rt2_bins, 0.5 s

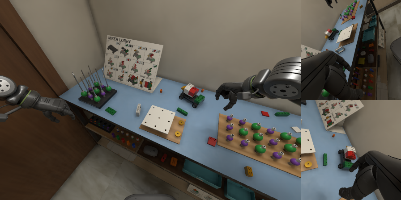R 432 -270 205, 0 -1 -100, 99 17 -1, 26, tips 13 13 105, 13 66 105, 5 37 62, -8 33 56, -18 33 50. L 406 354 129, 0 0 -100, -25 97 0, 29, tips 12 -10 104, 12 -69 105, 5 -36 62, -8 -33 55, -18 -32 50. Base. Head 0 46. Camera 134 3 526, 70 0 -72, 0 -100 0

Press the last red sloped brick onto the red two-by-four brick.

0 128 126 128 128 128 128 174 128 128 128 128 128 128 128 128 128 128 128 128 128 128 128 128 126 129 128 128 128 162 128 128 128 128 128 128 128 128 128 128 128 128 128 128 128 96 46 107 128 128
